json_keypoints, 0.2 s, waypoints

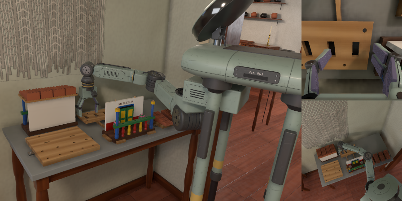R 834 -63 31, 0 0 -100, 34 94 0, 91. Base. Camera -108 941 590, 45 -83 -33, -86 -50 7
{"arm": {"points": [834.4, -62.6, 151.2, 815.7, -114.7, 31.2, 853.2, -10.7, 31.1]}, "base": [0.0, 0.0, 0.000]}

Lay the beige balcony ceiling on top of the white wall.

{"arm": {"points": [834.8, -61.8, 146.1, 816.4, -113.9, 26.2, 853.9, -9.9, 26.1]}}
